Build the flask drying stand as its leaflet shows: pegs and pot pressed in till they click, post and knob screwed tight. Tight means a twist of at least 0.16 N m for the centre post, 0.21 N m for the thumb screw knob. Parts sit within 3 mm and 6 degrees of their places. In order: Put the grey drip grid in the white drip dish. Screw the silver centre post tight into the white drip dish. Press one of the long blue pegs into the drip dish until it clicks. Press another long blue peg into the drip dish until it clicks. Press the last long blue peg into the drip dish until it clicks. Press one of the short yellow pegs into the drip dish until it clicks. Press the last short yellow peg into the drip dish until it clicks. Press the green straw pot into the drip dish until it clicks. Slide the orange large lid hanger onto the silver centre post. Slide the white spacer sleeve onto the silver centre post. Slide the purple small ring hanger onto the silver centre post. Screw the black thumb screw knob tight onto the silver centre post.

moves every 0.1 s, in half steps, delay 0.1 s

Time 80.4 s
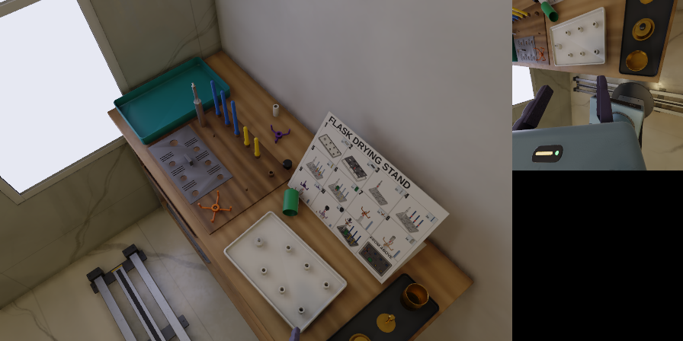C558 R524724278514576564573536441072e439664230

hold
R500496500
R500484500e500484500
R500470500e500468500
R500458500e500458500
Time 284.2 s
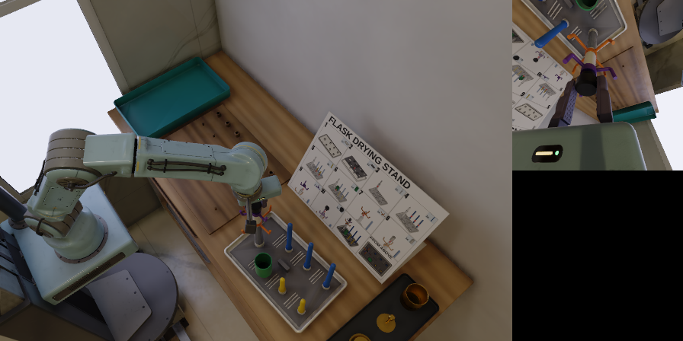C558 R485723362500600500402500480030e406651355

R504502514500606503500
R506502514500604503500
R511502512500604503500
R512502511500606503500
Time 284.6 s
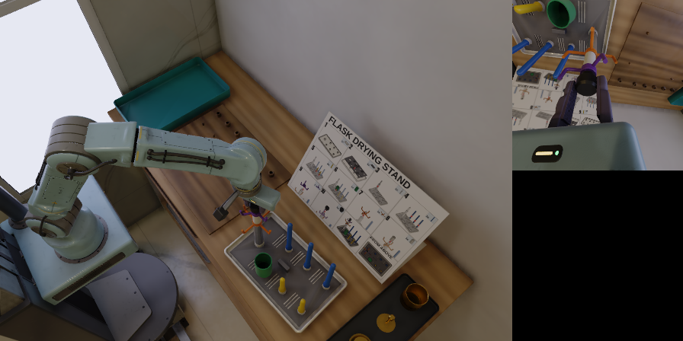C558 R485723365501600500417501556030e406650361

R515502508500606503500e514508518
R517502505500606503500
R517502502502608504500
R520502499501608501500
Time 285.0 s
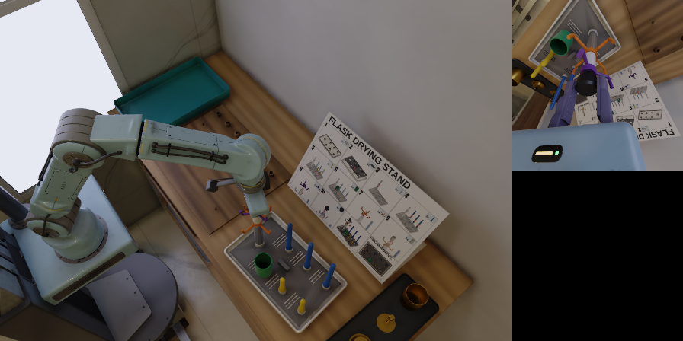C558 R487723367501600500482501598030e408651366

R520502496501610501500
R518502492501610501500
R516502488501608501500
R515502486501608501500
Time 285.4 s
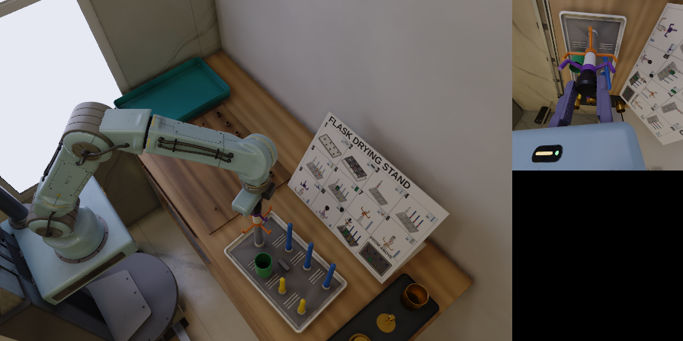C558 R490723367501600499561500580030e411653372

R512502484500610500500
R508502483500610500500
R506502481500610500500
R502502480499610501500
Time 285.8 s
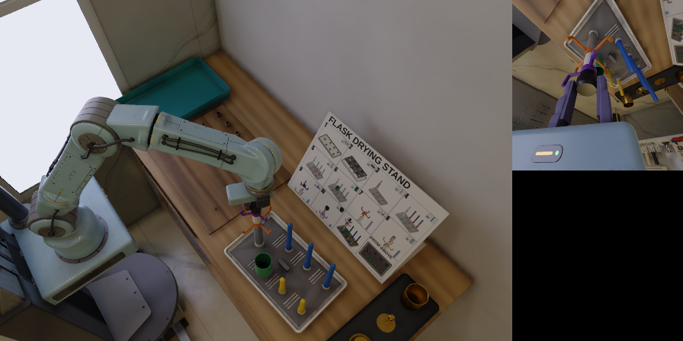C558 R492723364501600499600499509030e413655377

R498502482499610501500
R495502482499608501500
R492502485500608503500e502504518
R489502488500610503500
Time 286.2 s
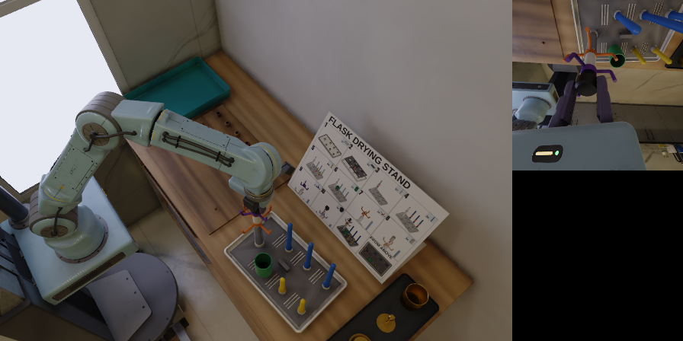C558 R491723361500600499574499433030e414656382

R488502489500608503500
R490502493500594503500
R490502496501568501500
R494502497501540501500
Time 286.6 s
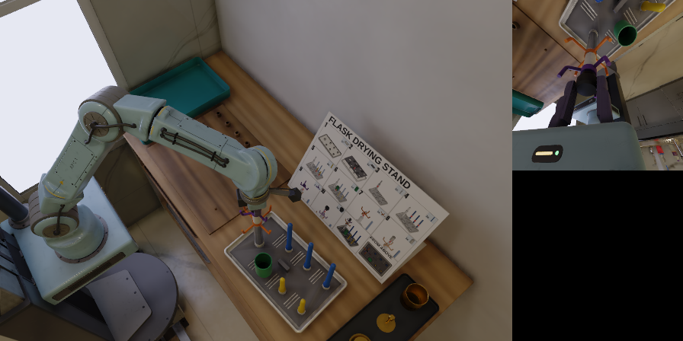C558 R489723360500600499510499400030e414657387

R499502499501518501500
hold
hold
R501502499501500501514
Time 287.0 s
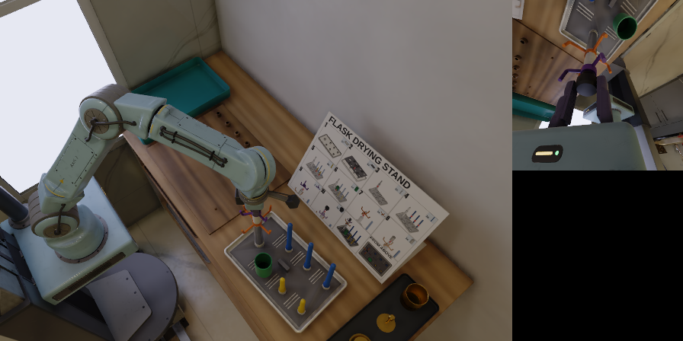C558 R488723360500600499497499400030e414658389

R501502499501500501509
hold
hold
R500500500500494500500
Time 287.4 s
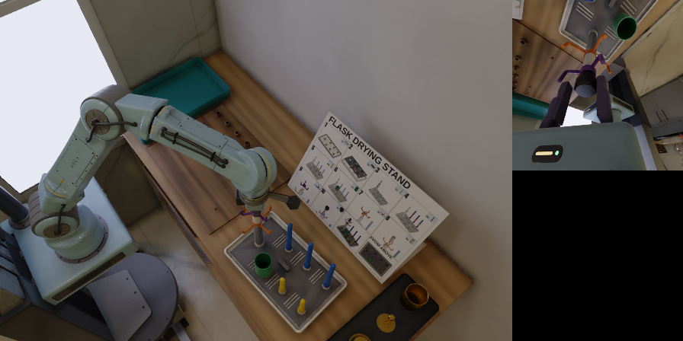C558 R488723359500600500497500400039e414658389

R503500497500476500500
R506500497500452500500
R511500499500424500500
R514500505500402500500
